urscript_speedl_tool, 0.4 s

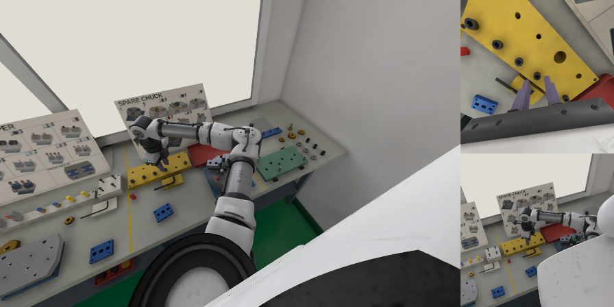R -303 566 422, 0 100 0, 18 0 98, 28. Base. Head -26 49. Camera 1478, 0 75 66, 100 0 0

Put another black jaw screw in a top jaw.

speedl(in_tool([-0.002, 0.005, 0.041, 0.00, 0.00, 0.02]), a=5)
rq_move(195)
set_base([0.000, 0.000, 0.000])
set_head([0.00, 0.00])
